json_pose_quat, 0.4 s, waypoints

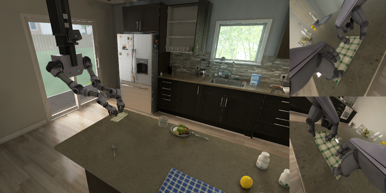R 667 -48 37, -1 6 -100, 85 52 2, 36, tips 15 21 124, 23 72 125, 5 73 125, -11 40 66, -27 37 60. L 666 67 36, 0 -5 -100, -86 51 -3, 36, tips 15 -22 124, 23 -72 125, 5 -72 125, -11 -40 66, -27 -38 60. Base. Camera 1689 -1182 852, -45 81 -37, 87 49 0
{"right": {"position": [0.667, -0.048, 0.037], "rotation": [0.018, -0.490, -0.871, -0.024], "gripper": 0.036, "thumb": [0.015, 0.021, 0.124], "index": [0.023, 0.072, 0.125], "middle": [0.005, 0.073, 0.125], "ring": [-0.011, 0.040, 0.066], "little": [-0.027, 0.037, 0.060]}, "left": {"position": [0.666, 0.067, 0.036], "rotation": [0.014, 0.493, -0.870, 0.023], "gripper": 0.036, "thumb": [0.015, -0.022, 0.124], "index": [0.023, -0.072, 0.125], "middle": [0.005, -0.072, 0.125], "ring": [-0.011, -0.040, 0.066], "little": [-0.027, -0.038, 0.060]}, "base": [0.000, 0.000, 0.000]}

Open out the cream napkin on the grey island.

{"right": {"position": [0.666, -0.045, 0.018], "ring": [-0.011, 0.040, 0.065]}, "left": {"position": [0.666, 0.069, 0.018], "rotation": [0.013, 0.493, -0.870, 0.024], "index": [0.022, -0.072, 0.125], "ring": [-0.012, -0.040, 0.065]}}
